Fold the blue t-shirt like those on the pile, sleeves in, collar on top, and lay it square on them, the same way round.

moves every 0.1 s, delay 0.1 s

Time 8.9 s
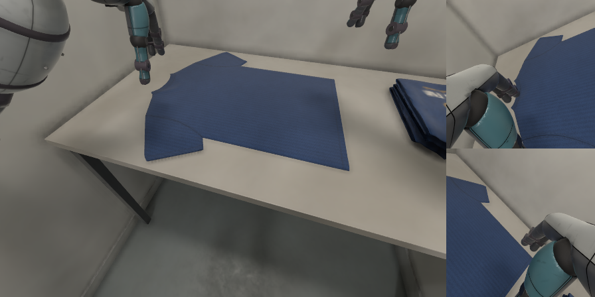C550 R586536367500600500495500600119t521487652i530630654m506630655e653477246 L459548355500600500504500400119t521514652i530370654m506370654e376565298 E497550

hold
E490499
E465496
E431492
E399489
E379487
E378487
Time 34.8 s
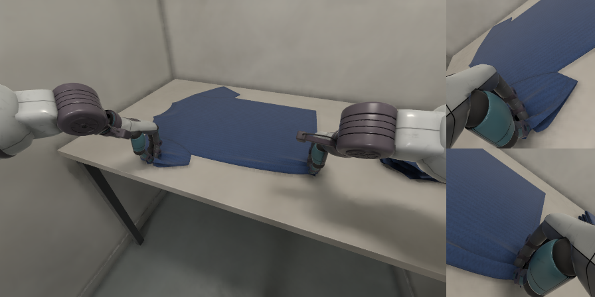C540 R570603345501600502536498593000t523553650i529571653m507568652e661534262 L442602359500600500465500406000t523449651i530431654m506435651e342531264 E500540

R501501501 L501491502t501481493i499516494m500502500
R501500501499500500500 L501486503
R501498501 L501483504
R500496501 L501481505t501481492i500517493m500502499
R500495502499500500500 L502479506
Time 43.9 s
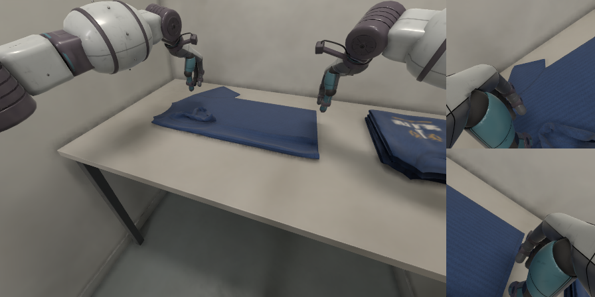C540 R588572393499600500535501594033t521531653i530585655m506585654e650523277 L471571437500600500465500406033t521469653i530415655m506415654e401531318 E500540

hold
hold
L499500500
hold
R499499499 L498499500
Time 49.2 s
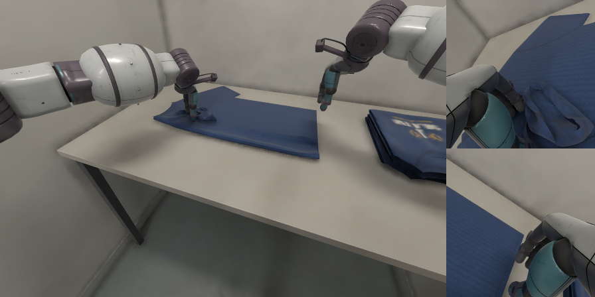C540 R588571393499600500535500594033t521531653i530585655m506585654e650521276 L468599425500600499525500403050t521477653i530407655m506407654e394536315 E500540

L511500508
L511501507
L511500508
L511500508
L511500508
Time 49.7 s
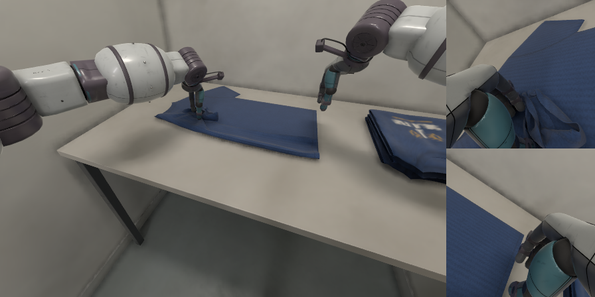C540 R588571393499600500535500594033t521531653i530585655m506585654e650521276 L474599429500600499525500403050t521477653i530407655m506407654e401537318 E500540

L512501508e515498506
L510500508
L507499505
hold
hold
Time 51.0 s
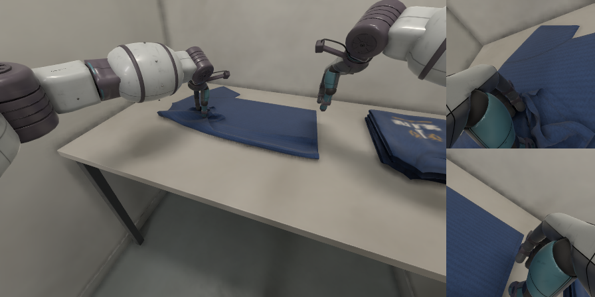C540 R588571393499600500535500594033t521531653i530585655m506585654e650521276 L478599432500600500525500403050t521477653i530407655m506407654e406537320 E500540

L490500494
L491500493
L491500494
L491500494
L491501494
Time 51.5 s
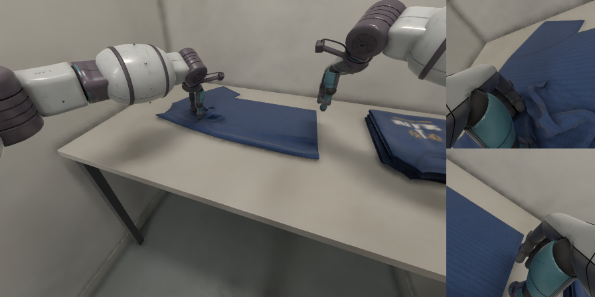C540 R588571393499600500535500594033t521531653i530585655m506585654e650521276 L473599429500600500525500403050t521477653i530407655m506407654e401537318 E500540

L490501493
L492500493
L491500494e490496495
L491500494
L491500494
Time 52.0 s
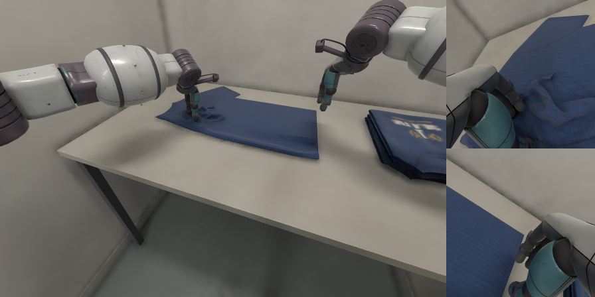C540 R588571393499600500535500594033t521531653i530585655m506585654e650521276 L469600425500600500525500403050t521477653i530407655m506407654e395537315 E500540

L492499495
L494500497
L498500499
hold
hold
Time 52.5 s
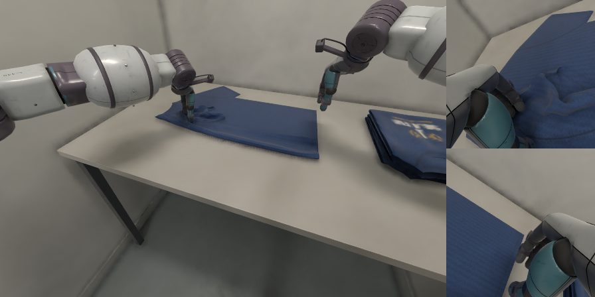C540 R588571393499600500535500594033t521531653i530585655m506585654e650521276 L465599423500600500525500403050t521477653i530407655m506407654e391536314 E500540

L500500500
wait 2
L498500498
L495500495
L492500494
L491500493
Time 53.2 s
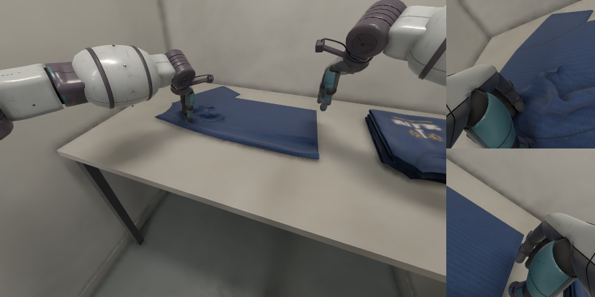C540 R588571393499600500535500594033t521531653i530585655m506585654e650521276 L464599422500600500525500403050t521477653i530407655m506407654e390536313 E500540

L491500493500500499500
L491501494
L491501494
L491501493
L492500493
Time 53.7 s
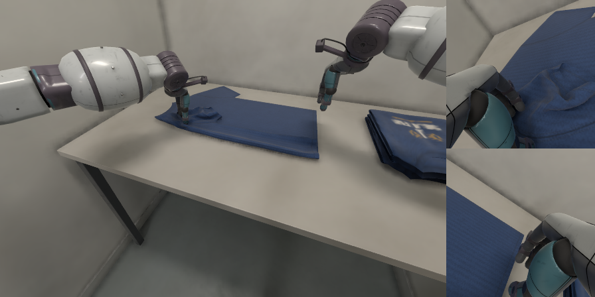C540 R588571393499600500535500594033t521531653i530585655m506585654e650521276 L460600419501600500525500403050t522477653i530407655m506407654e385537310 E500540

L492500493e491497494
L494500495e494496496
hold
L500500500
hold
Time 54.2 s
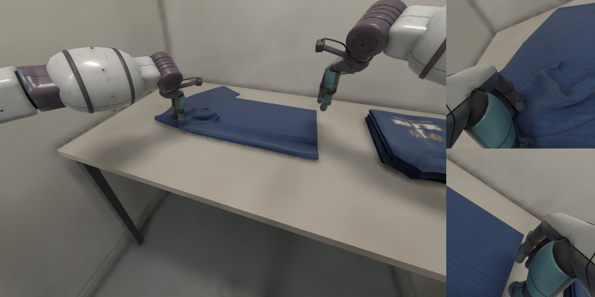C540 R588571393499600500535500594033t521531653i530585655m506585654e650521276 L457599416501600500525500403050t522477653i530407655m506407654e381536308 E500540

L500500500
hold
Lt499500500
L500496500
L499491500
L499487501
L499486501
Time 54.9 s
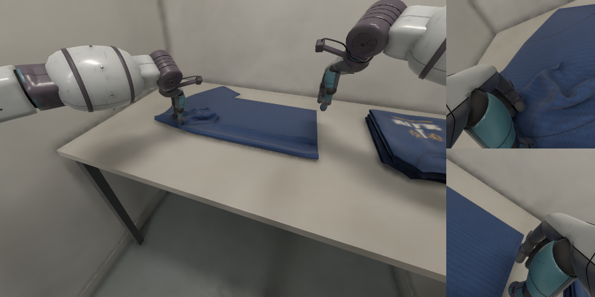C540 R588571393499600500535500594033t521531653i530585655m506585654e650521276 L457598416501600500525500403050t521477653i530407655m506407654e381535307 E500540

L499486500500500501500
L499487500t500499500i500501500
L495489503500495500500t500496500i500504500m500504500
L488491507500489500500t501495500i500503500m500501500e505492503
L483491510500484500500t500499500i500501500
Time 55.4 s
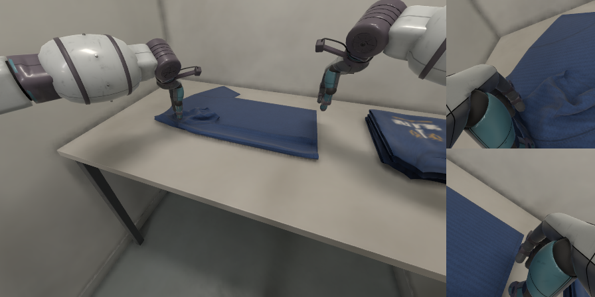C540 R588571393499600500535500594033t521531653i530585655m506585654e650521276 L455591417500600500527500404048t521476653i530408655m506407654e381533308 E500540

L482490511500483500500t500498500i500502500m500502500
L483491510500483501500t500495500i500505500m500506500
L482492510500483501500i500506500m500510500
L482493511500483501500t500492500i500508500m500511500
L481492512500483501500t500495500m500505500e513494506
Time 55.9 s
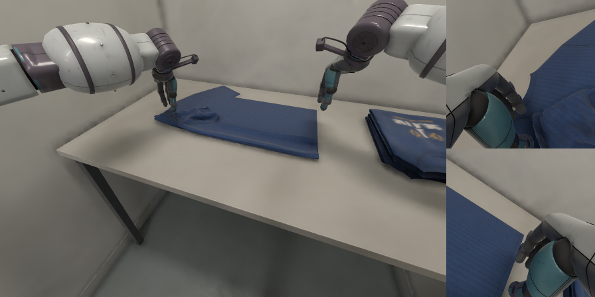C540 R588570393499600500535500594033t521531653i530585655m506585654e650521276 L447586422500600500554500416036t521470653i530414655m506414654e386530310 E500540

L482492512500483501500t500493500i500507500m500505500e514493506
L483491511500484500500t500492500i500506500m500505500e515494508
L488496507500488501500t500495500i500506500
L495497504t500495500i500505500m500505500
Lt500496499i500504499m500502500
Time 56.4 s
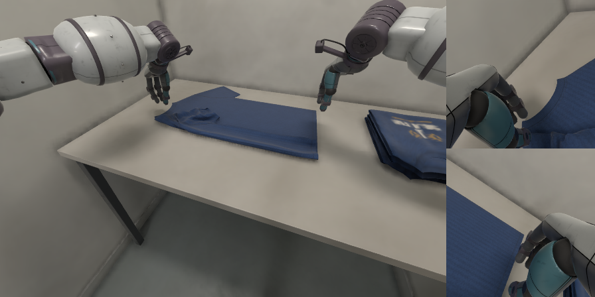C540 R588571393499600500535500594033t521531653i530585655m506585654e650521276 L438583427500600500575499434016t522460653i530424655m506424655e392528314 E500540

Lt500499500i500501500
Lt500499500m500501500
L502506498
L504515496
L506521495500500499500
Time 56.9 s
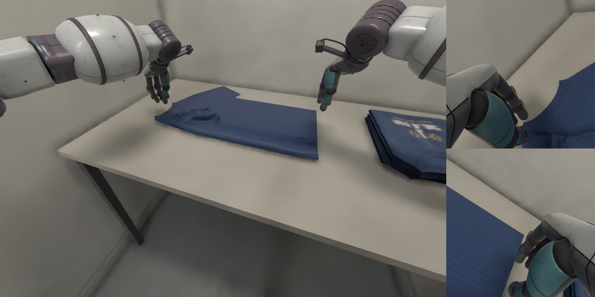C540 R588571393499600500535500594033t521531653i530585655m506585654e650521276 L438583427499600500576500435011t522458653i530426655m506427655e393528314 E500540

L506521495
L506521494e499507500
L506521494
L505516496
L502513498
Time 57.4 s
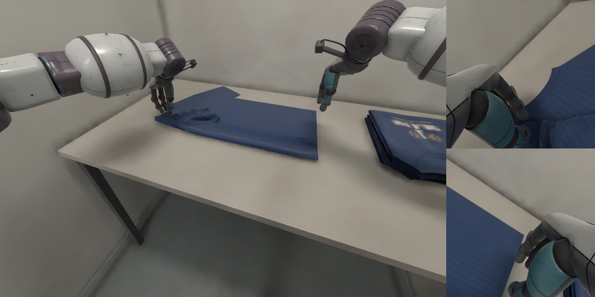C540 R588572394499600500535500594033t521531653i530585655m506585654e650521276 L441594425500600500576500435011t522458653i530426655m506427655e392533314 E500540

L500508500
L499507500
L500507500
L500507501
L499505499
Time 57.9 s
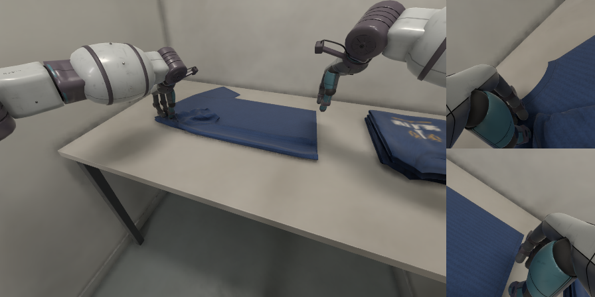C540 R588572394499600500535500594033t521531653i530585655m506585654e650521277 L441600424500600500576500435011t522458653i530426655m506427655e392536314 E500540

L496502496
L494500494
L494500494
L494500494
L494500494
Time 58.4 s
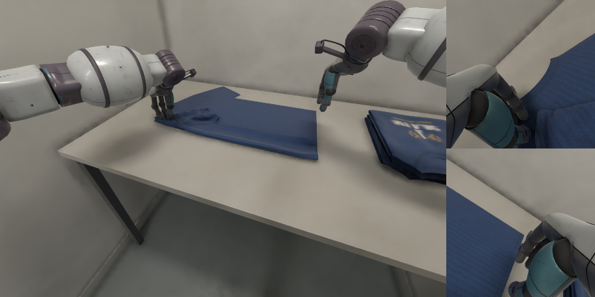C540 R588572394499600500535500594033t521531653i530585655m506585654e650521277 L439601422500600500576500435010t522458653i530426655m506427654e389537313 E500540

L494500494
L495500494e493496496
L495500494
L494500494
L494499495
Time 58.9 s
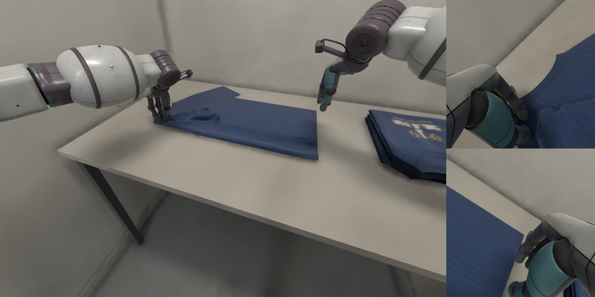C540 R588571393499600500535501594033t521531653i530585655m506585654e650521276 L437600419500600500576500435010t522458653i530426655m506427654e385535310 E500540

L494500495
L494500495
L494501495
L496500496
hold
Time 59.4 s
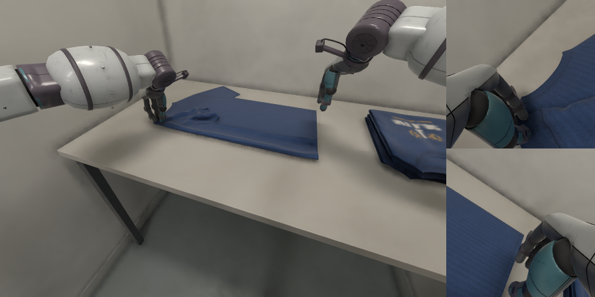C540 R588571393499600500535500594033t521531653i530585655m506585654e650521276 L433600416500600500576500435010t522458653i530426655m506427654e382535308 E500540

hold
hold
L500494500
L500488500
L500485500
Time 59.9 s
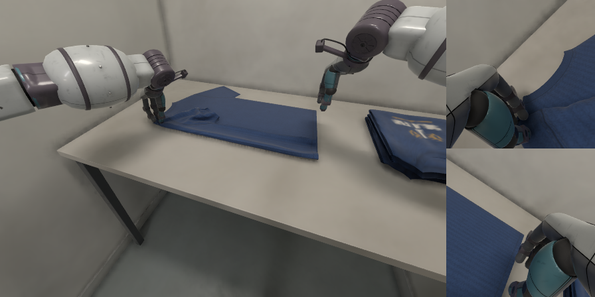C540 R588571393499600500535500594033t521531653i530585655m506585654e650521276 L433599416500600500576500435010t522458653i530426655m506427654e381535307 E500540

L500486499
L500486500
L500487501t500501500i500499500m500498500e501491500
L502491502500501500500t500505500i500496500m500495500
L505494503500503500500t500508500i500492500m500491500
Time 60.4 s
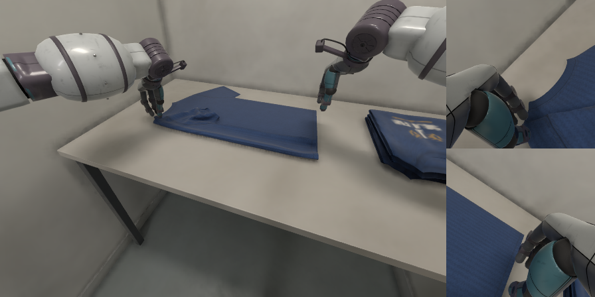C540 R588571393499600500535500594033t521531653i530585655m506585654e650521276 L433592416500600500576500435011t522458653i530426655m506426654e381532307 E500540

L509496505500506500500t500511500i500490500m500489500
L513494508500508500500t500509500i500491500m500491500
L517492510500511500500m500495500
L520491512500513500500
L522490514501514500500
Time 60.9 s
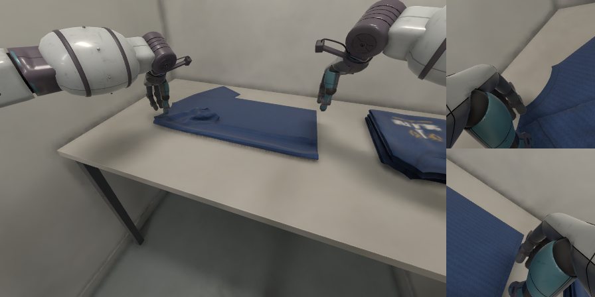C540 R588571393499600500535500594033t521531653i530585655m506585654e650521276 L439588420500600500566500425035t521470653i530414655m506414654e384531309 E500540

L524490515501515500500e511495506
Re500502500 L526489516500517500500e513494507
L526487517500518500500e513495507
L528488517500518499500e514498508
L527486518501517499500e515497508
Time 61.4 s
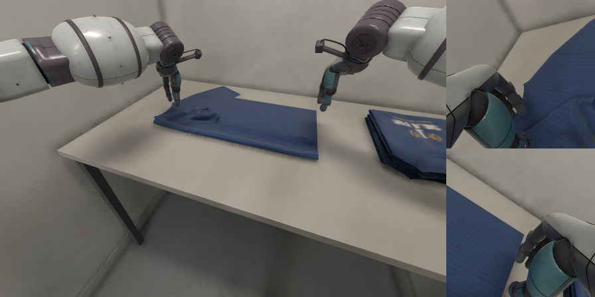C540 R588571393499600500535500594033t521531653i530585655m506585654e650521276 L452582428499600499541500409036t521470653i530414655m506414654e390528312 E500540

L527486516501517499500e516497508
L525486515501516500500
L523489514501515500500
L521492514501514499500
L519493513501512499500
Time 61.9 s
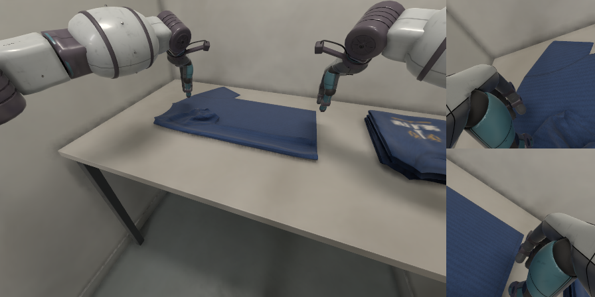C540 R588572394499600500535500594033t521531653i530585655m506585654e650522277 L466577436499600500513500401036t521470653i530414655m506414654e399528317 E500540

L515494511500510500500
L511496507500507500500
L506497504501504499500
L502499501501502499500
hold
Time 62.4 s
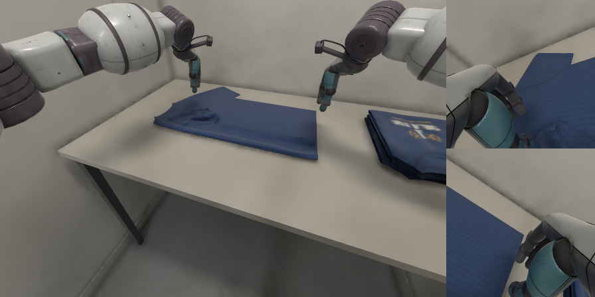C540 R588572394499600500535500594033t521531653i530585655m506585654e650521277 L472574440500600500500500400036t521470653i530414655m506414654e405529319 E500540

L500500500
hold
B501500500
B507498498
B519496496
B532493492
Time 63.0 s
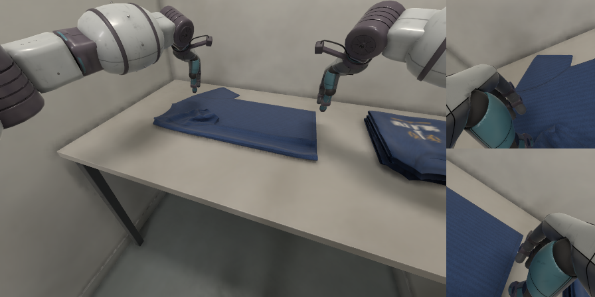C540 R588571394499600500535500594033t521531653i530585655m506585654e650522277 L472574440501600501499501400036t521470653i530414655m506414654e405529319 E500540

B545490489
B555487487
B561485486
B563485485
B562485485
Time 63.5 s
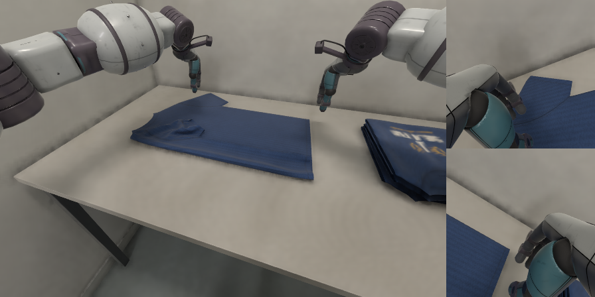C540 R588572394499600500535500594033t521531653i530585655m506585654e649521274 L472574440500600500499500400036t521470653i530414655m506414654e403529315 E500540

B559486486
B552488488
B542490490
B530493492
B516496496
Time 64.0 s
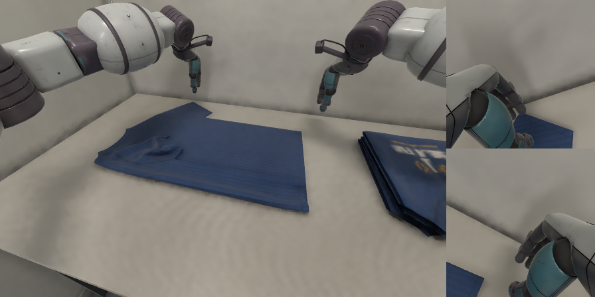C540 R588572393499600499535501594033t521531653i530585655m506585654e649521274 L472575440500600500499500400036t521470653i530414655m506414654e404528316 E500540

hold
hold
hold
hold
hold
